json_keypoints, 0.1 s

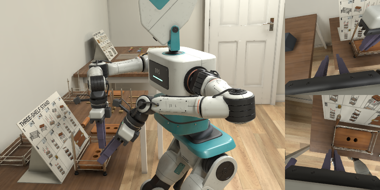R 435 74 143, 0 0 -100, -46 -89 0, 11. L 472 233 173, 57 -29 -77, -46 -89 0, 32. Base. Camera 690 1235 729, -34 -89 -31, -93 37 -4
{"right": {"points": [435.1, 73.6, 262.9, 442.3, 87.8, 143.0, 428.1, 60.5, 142.8]}, "left": {"points": [403.3, 268.8, 265.3, 459.6, 210.1, 173.3, 483.7, 256.7, 173.2]}, "base": [0.0, 0.0, 0.000]}

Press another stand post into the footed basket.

{"right": {"points": [435.5, 74.4, 259.1, 440.4, 83.7, 139.2, 431.1, 66.0, 139.1]}, "left": {"points": [403.1, 268.9, 265.0, 459.5, 210.3, 173.0, 483.5, 256.8, 172.9]}}
